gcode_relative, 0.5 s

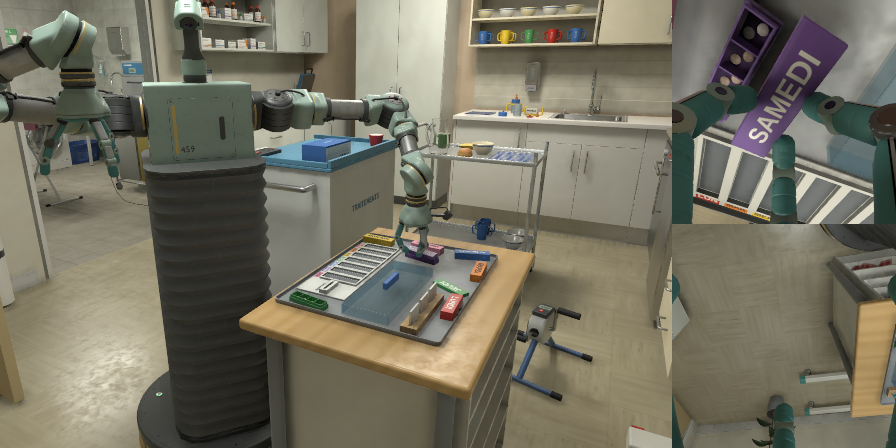R 374 -253 392, 0 0 -100, 0 100 0, 142, tips 0 -82 147, 71 41 147, -71 41 147. L 271 566 54, -10 9 -99, 99 -3 -10, 35, tips 0 23 145, 26 -14 147, -21 -12 145. Base. Camera 1453 -160 584, -88 35 -31, 37 93 0

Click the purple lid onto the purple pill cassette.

T1 G91 G1 X-0.3 Y0.0 Z0.1
T2 G91 G1 X-0.1 Y2.4 Z-0.6 A0.6 B0.5 C-1.0 S19.3
T2 M100 (index) -0.4 -0.7 0.2
T2 M100 (middle) 1.3 2.5 -1.0
